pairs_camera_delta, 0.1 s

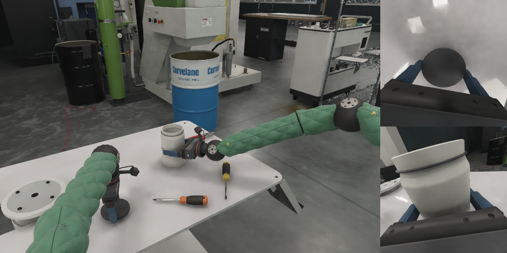R -81 89 1194, -90 -4 44, 42 -41 81, 100. L -263 286 938, 2 89 45, 16 44 -88, 99. Camera 695, -2 -89 -45

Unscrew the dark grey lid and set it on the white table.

R: position x=+0 y=+0 z=+0 rotation rx=-0.1 ry=+0.1 rz=-0.1 grip=-9 | L: position x=+0 y=+3 z=+1 grip=-10
